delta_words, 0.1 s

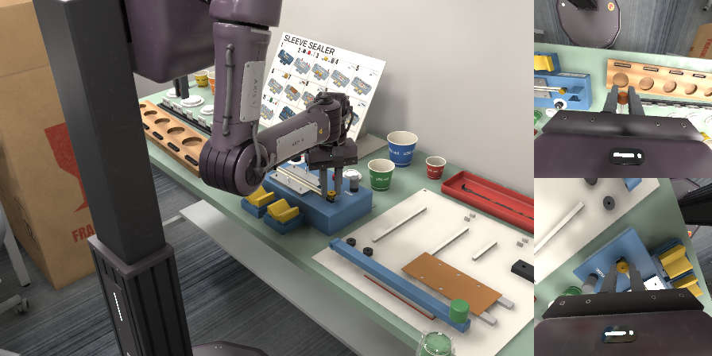R 110 697 1072, 0 100 0, -99 0 -17, 21. L -256 549 1350, 0 100 -1, -64 0 77, 17. Base. Camera 779, -3 52 85, 100 6 0

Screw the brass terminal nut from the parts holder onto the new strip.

R right 1 near 1 cw 12 close 21 L right 0 close 17
